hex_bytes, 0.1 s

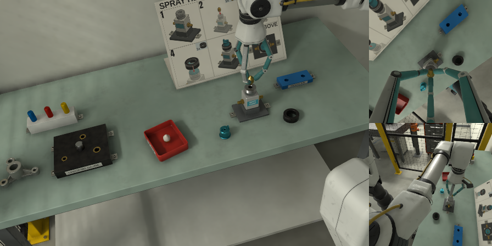R 108 779 892, 0 100 -1, 56 -1 -83, 16, tips 0 -14 199, 13 8 198, -12 8 199. Base. Camera 1769, -8 73 68, 99 12 0

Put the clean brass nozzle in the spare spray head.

802803804800800800FDB800800800800800800800800800800800800
